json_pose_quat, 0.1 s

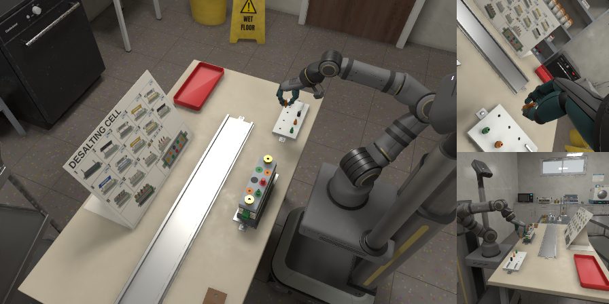R 355 -122 147, 1 0 -100, 99 10 1, 6, tips 13 30 104, 20 50 105, 5 49 104. Base. Camera 189 754 1033, 24 -54 -80, -92 -40 0
{"arm": {"position": [0.355, -0.122, 0.147], "rotation": [0.004, 0.670, 0.743, 0.001], "gripper": 0.006, "thumb": [0.013, 0.030, 0.104], "index": [0.020, 0.050, 0.105], "middle": [0.005, 0.049, 0.104]}, "base": [0.000, 0.000, 0.000]}

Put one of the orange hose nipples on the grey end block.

{"arm": {"position": [0.348, -0.059, 0.160], "rotation": [-0.002, 0.663, 0.748, 0.002], "gripper": 0.000, "thumb": [0.013, 0.038, 0.102], "index": [0.019, 0.045, 0.104], "middle": [0.005, 0.046, 0.104]}}
